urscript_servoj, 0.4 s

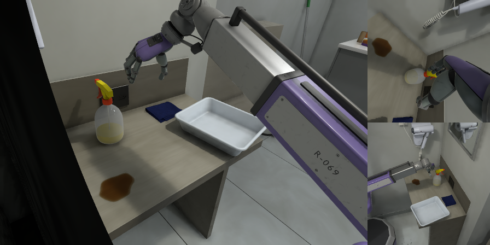R joints 5 110 176 31 -83 -79, 751 32 256, 31 -12 -94, 33 95 -1, 76, tips 15 3 122, 22 93 122, 4 94 123, -12 95 120, -28 98 100. Torso joints 530. Camera 195 404 534, 60 -59 -54, -65 -75 9
servoj([0.0891, 1.9157, 0.176, 0.5431, -1.4507, -1.3780])
rq_move(48)
set_thumb([0.015, 0.003, 0.122])
set_index([0.022, 0.093, 0.122])
set_middle([0.004, 0.094, 0.123])
set_ring([-0.012, 0.095, 0.120])
set_little([-0.028, 0.098, 0.100])
set_torso([0.530])

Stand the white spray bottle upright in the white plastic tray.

servoj([-0.0025, 1.8582, 0.238, 0.6310, -1.4377, -1.6158])
rq_move(61)
set_thumb([0.015, 0.005, 0.122])
set_index([0.021, 0.088, 0.123])
set_ring([-0.012, 0.092, 0.120])
set_little([-0.028, 0.096, 0.102])
